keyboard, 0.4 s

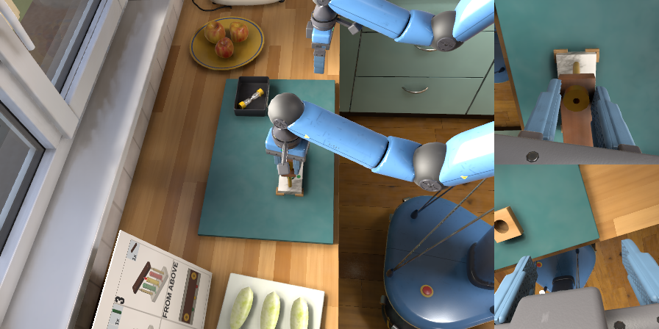R 120 919 925, 0 100 0, 26 0 97, 94. L 4 925 560, 0 100 0, -95 0 32, 35. Camera 1066, -9 85 52, 99 11 0

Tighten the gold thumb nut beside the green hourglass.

L> a1 q47
